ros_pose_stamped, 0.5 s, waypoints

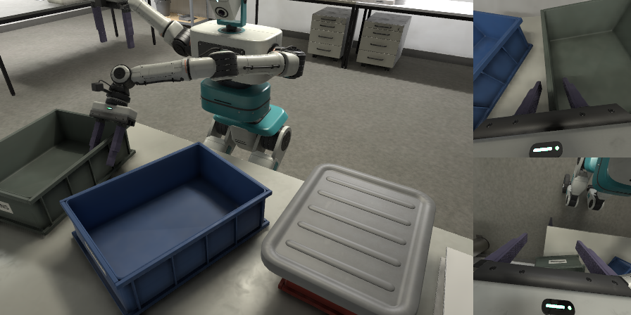R 343 -312 301, 0 0 -100, 0 100 0, 128. L 679 -74 74, 66 14 -74, 20 -98 0, 56. Camera 1174 689 651, -71 -42 -57, -52 86 1
right_pose: {position: {x: 0.3431, y: -0.3118, z: 0.3013}, orientation: {x: 0.000, y: 1.000, z: 0.000, w: 0.000}}
right_gripper: {position: 0.1280}
left_pose: {position: {x: 0.6791, y: -0.0745, z: 0.0738}, orientation: {x: -0.928, y: -0.093, z: -0.358, w: 0.038}}
left_gripper: {position: 0.0560}

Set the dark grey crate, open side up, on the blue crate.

right_pose: {position: {x: 0.3431, y: -0.3120, z: 0.3013}, orientation: {x: 0.000, y: 1.000, z: 0.000, w: 0.000}}
left_pose: {position: {x: 0.6788, y: -0.0747, z: 0.0737}, orientation: {x: -0.928, y: -0.093, z: -0.358, w: 0.038}}
left_gripper: {position: 0.0000}
